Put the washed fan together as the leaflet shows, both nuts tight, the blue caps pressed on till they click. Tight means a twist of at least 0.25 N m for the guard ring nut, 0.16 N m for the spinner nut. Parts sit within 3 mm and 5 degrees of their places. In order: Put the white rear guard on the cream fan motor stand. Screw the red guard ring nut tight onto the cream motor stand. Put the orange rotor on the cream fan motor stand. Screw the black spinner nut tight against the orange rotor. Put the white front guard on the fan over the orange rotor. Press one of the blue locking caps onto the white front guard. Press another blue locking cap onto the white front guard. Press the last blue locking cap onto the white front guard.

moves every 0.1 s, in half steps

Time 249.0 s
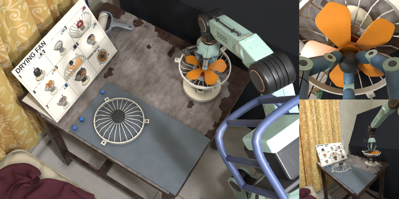C561 R543872495500600499528500596024t500479646i517510646m483509647e578777423

R498498501500604500500
R498498501500602500500
R498498501502602499500i486490492m517490490
R498498501502604499500
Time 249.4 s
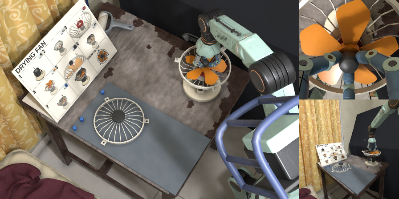C561 R543872495501600500587500549024t500479646i517510646m484509647e578776423

R498498501500604500500
R499498502500604500500
R499498502502604499500
R499498502502604499500
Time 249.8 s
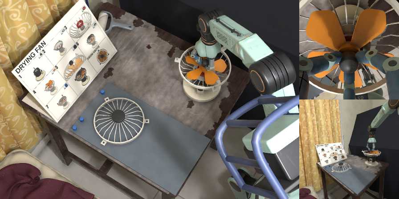C561 R543872495500600499596499471024t500479646i518510646m484510647e578776423

R499498502502604499500
R501498502500604500500
R501498502500580500500
R501498502500536500500
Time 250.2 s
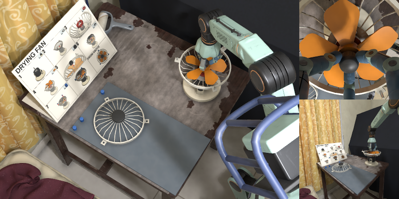C561 R543872495500600499559499419024t500479646i518509646m484510647e578776423

hold
Ri485491492m515489491
R501498502502500499500
hold
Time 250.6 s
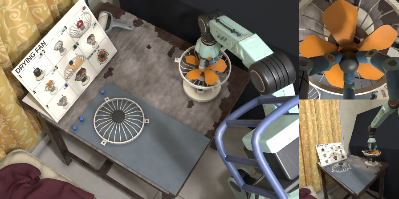C561 R543872495500600500558500418024t500479646i518510646m484509647e578776423

hold
Rt500507497i492495497m508494496
R501498502500498500500t500501500i499500500m501500500
R501498502500496500500t500498500i502501500m498501500
R501498502500488500500t500496500i504502500m497502500
R502498501500448500500t500494499i505502499m494503499
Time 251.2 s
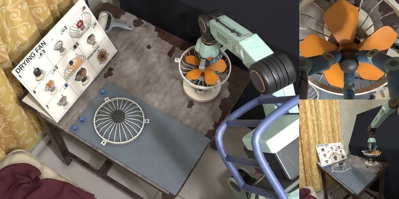C561 R543872495500600500561500421029t500477647i520511647m481511647e578776423

R502498501500406500500t500496500i504502500m494503499
R500498500500386500500m496502500
R500498500500384500500m499501500
R500498500500386500500
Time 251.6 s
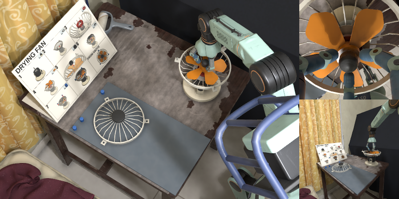C561 R543871495501600500599499488038t500473647i523513647m476514647e578776422

R500500500500384500500
R500500500498382501500
R500500500498384501500
R500500500500384500500
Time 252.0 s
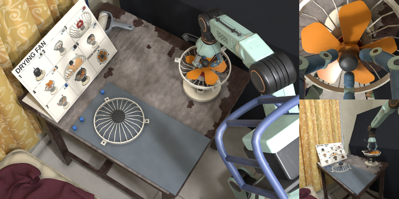C561 R543871495500600500573500569038t500473647i523513647m476514647e578776423

R500500500500384500500
R500500500500384500500
R502500499500384500500
R502500499498384501500
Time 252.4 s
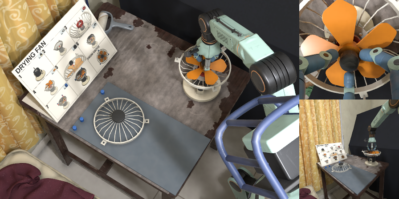C561 R543871495500600500492500600038t500473647i523513647m476514647e578776422

R501500502498384501500
R501500502500384500500
R500500500500384500500
R499500498500386500500
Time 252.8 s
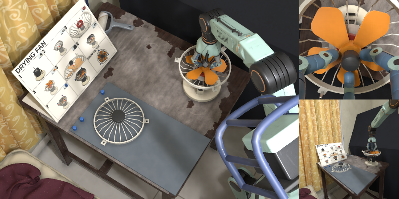C561 R544871495500600500418500557038t500473647i523513647m476514647e578776422

R499500498500382500500
R500500500500382500500
R500500500500386500500
R500500500500384500500
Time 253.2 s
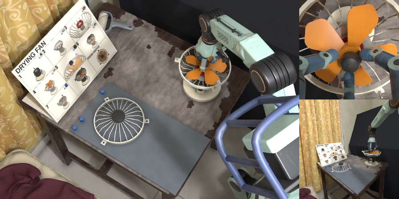C561 R544871495500600500404500473038t500473647i523513647m476514647e578776422

R498500501500382500500
R498500501500384500500
R500500500500384500500
R500500500500384500500
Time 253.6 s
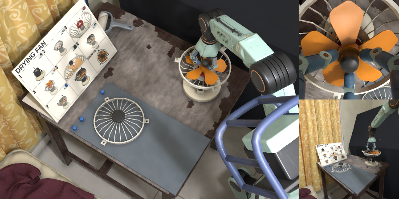C561 R544871495500600500460500408038t500473647i523513647m476514647e578776422

R500500500500390500500
R500500500500418500500
R500500500500452500500
R500500500500474500500
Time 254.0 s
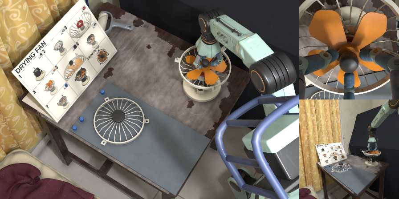C561 R544871495500600500522500402038t500473647i523513647m476514647e578776423

R500500500500488500500t500505500i495498500m504497500
hold
Rt500505500i495498500m504498500
Rt500505500i495497500m504498500
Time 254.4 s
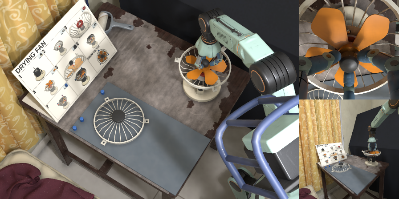C561 R544871495500600500527500404029t500478647i519511647m480512647e578776423

Rt500505500i496497500m505498500
Rt500501499i498499499m502499499
Rt500506497i492496496m508495496
Rt500511495i486492493m514492493
Rt500514494i483490491m517490491
R500500500t500513494i484491491
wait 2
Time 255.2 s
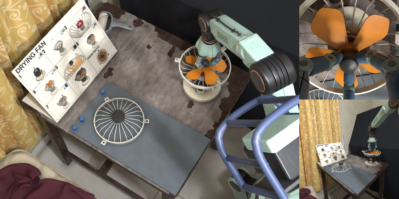C561 R544871495500600500527500404024t500480646i516509646m481511646e578776423

R500500500500522500500
R500500500500564500500
R500500500500594500500
R500500500500604500500
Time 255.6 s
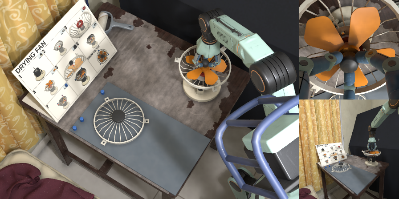C561 R544871495500600499486500401024t500481646i517509646m482511646e578776423

R500500500500606500500
R500500500500606500500
R500500500500604500500
R500500500500602500500
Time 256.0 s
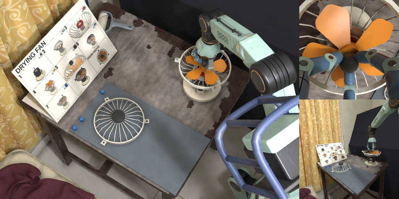C561 R544871495500600500419499441024t500481646i517509646m482511646e578776422

R501500502500604500500
R501500502500606500500i483493492m515489492
R501498502499604498500
R500498500499602498500
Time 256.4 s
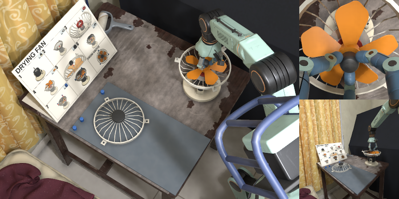C561 R543871495500600500401500517025t500481646i518510647m482511646e578776422

R501500502500602500500
R501500502500604500500
R500498500500604500500
R500498500500604500500i482493491m514489492
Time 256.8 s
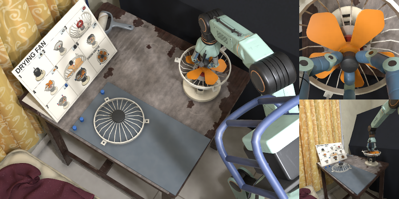C561 R543872495500600500442500582024t500481646i518510647m482511646e578776422

R502500501500604500500
R502498501500602500500
R502498499499602498500
R502498499499604498500
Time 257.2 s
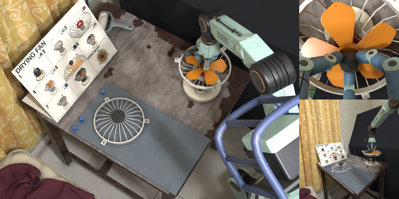C561 R543872495500600500517500599024t500481646i517510647m482511646e578776422

R502498499500606500500
R502498499500604500500
R502498499500604500500
R502498499500604500500
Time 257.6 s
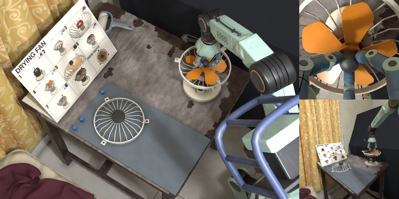C561 R543872495500600500583500556024t500481646i517510646m482510646e578776422

R501498498500604500500
R499498498500604500500
R499498498500602500500
R499498498500602500500
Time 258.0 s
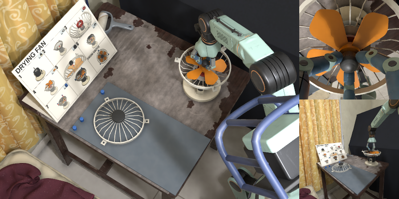C561 R543872495500600500598500481024t500481646i517510646m482510646e578776422

R499498498500604500500
R499498498498604501500
R499498498498578501500
R499498498500538500500
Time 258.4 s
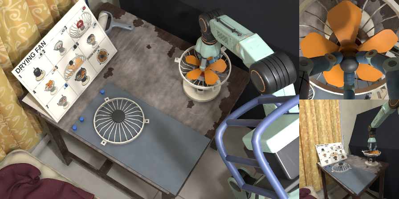C561 R543872495500600500561500421024t500481646i517510646m482510646e578776423

hold
hold
Rt500509496i486495493m511492494
R499498498499498498500t500503499i495498498m504497498
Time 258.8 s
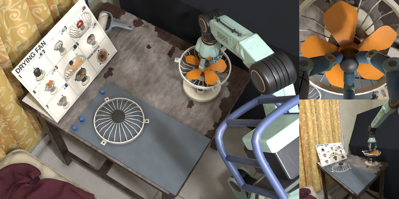C561 R543872495500600500557500418025t500480646i517510646m482510646e578776422

R498498499499496498500t500499500i501500500m499500500
R498498499500488500500t500497500i503502500m497502500
R499500498498448501500t500495500i504503500m496502500
R499500498498406501500t500495500i504503500m495503500
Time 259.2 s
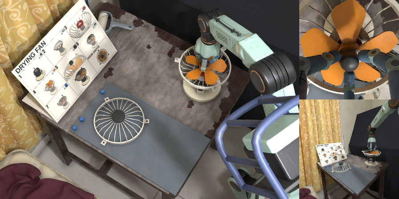C561 R543871495501600499578499438033t500476646i521512647m479512646e578776423

R500500500500388500500m497502500
R502502499500384500500i502501500
R502502499500384500500
R500500500500386500500
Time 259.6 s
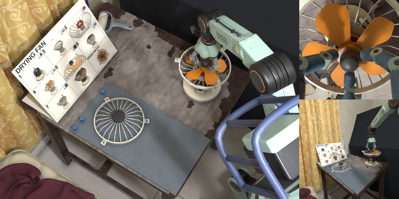C561 R543872495501600500598499520038t500473647i524514647m476514646e578776422

R498500501498384501500
R500500500498384501500
R501500502499384502500
R501500502501384502500
